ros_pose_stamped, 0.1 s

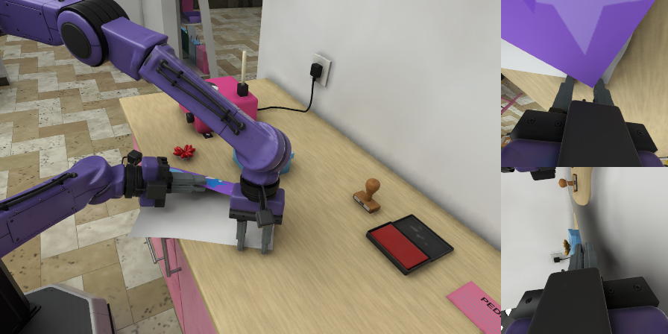R 518 239 55, 79 57 -23, -7 -29 -95, 5. L 670 155 15, 3 -13 -99, 98 19 0, 36. Camera 759 -252 517, -20 77 -60, 95 30 7
right_pose: {position: {x: 0.5181, y: 0.2392, z: 0.0554}, orientation: {x: -0.729, y: 0.288, z: -0.338, w: 0.521}}
right_gripper: {position: 0.0055}
left_pose: {position: {x: 0.6698, y: 0.1548, z: 0.0147}, orientation: {x: 0.635, y: 0.770, z: -0.043, w: 0.052}}
left_gripper: {position: 0.0359}

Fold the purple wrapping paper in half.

right_pose: {position: {x: 0.5216, y: 0.2347, z: 0.0547}, orientation: {x: -0.730, y: 0.285, z: -0.333, w: 0.525}}
right_gripper: {position: 0.0005}
left_pose: {position: {x: 0.6689, y: 0.1535, z: 0.0125}, orientation: {x: 0.645, y: 0.761, z: -0.046, w: 0.050}}
left_gripper: {position: 0.0361}
